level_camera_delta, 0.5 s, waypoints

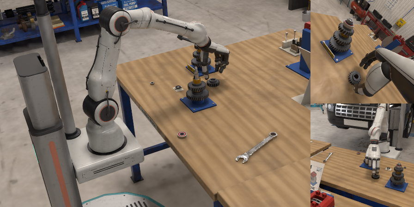R 195 929 1864, 0 100 0, 72 0 69, 71, tips 21 20 176, 34 113 178, 9 113 178, -14 57 94, -30 55 85. Base. Camera 998, -5 50 86, 100 10 0

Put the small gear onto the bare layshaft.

R499546501500500500499t500501500i500500500m500500500r500501499l500500500
